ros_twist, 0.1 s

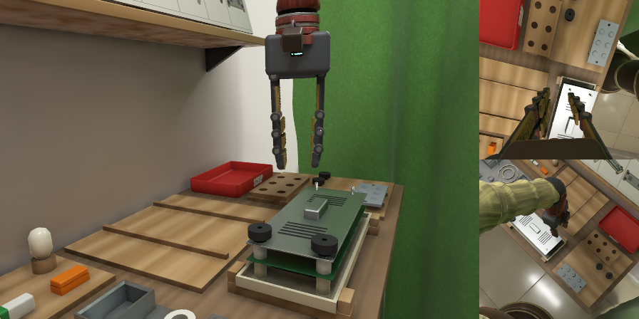R 524 -255 942, -2 0 -100, -93 36 1, 38. Camera 705 249 1056, -16 -96 -22, -98 18 -3

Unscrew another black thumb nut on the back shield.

twist: {linear: {x: 0.114, y: 0.194, z: -0.002}, angular: {x: 0.03, y: -0.01, z: -1.84}}
gripper: {position: 0.038}
